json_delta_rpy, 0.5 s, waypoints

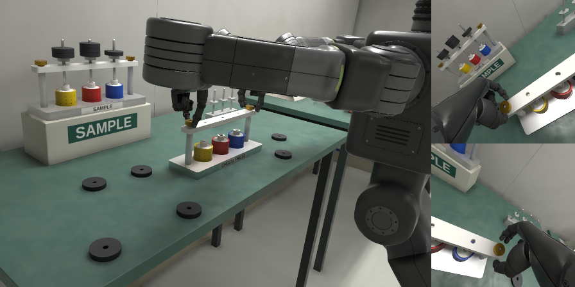R 466 -132 996, 1 -1 -100, 98 -20 1, 46, tips 15 16 124, 23 77 125, 7 77 125, -10 40 66, -21 39 59. L 467 162 999, 0 0 -100, -100 2 0, 14, tips 5 -27 124, 25 -66 126, 7 -45 69, -10 -42 61, -21 -41 55. Base. Camera -119 847 1272, 55 -76 -35, -79 -61 9

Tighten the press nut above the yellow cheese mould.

{"right": {"rotation": {"roll": 0.0, "pitch": -0.1, "yaw": 0.0}, "grip": 0.47, "thumb": {"thumb_x": -0.3, "thumb_y": -0.5, "thumb_z": -0.1}, "index": {"index_x": 0.0, "index_y": 0.4, "index_z": 0.2}, "middle": {"middle_x": -0.6, "middle_y": 0.0, "middle_z": -0.4}, "ring": {"ring_x": 0.0, "ring_y": 0.0, "ring_z": 0.1}, "little": {"little_x": 0.5, "little_y": 0.1, "little_z": -0.5}}, "left": {"position": {"x": 0.2, "y": 0.3, "z": 0.2}, "rotation": {"roll": 0.0, "pitch": -0.1, "yaw": -0.1}, "grip": 0.00, "thumb": {"thumb_x": 10.4, "thumb_y": -11.0, "thumb_z": -2.7}, "index": {"index_x": -8.8, "index_y": 12.2, "index_z": -2.7}, "middle": {"middle_x": 0.0, "middle_y": 0.0, "middle_z": -0.3}, "ring": {"ring_x": 0.0, "ring_y": 0.0, "ring_z": -0.6}, "little": {"little_x": -0.1, "little_y": 0.0, "little_z": -0.3}}}
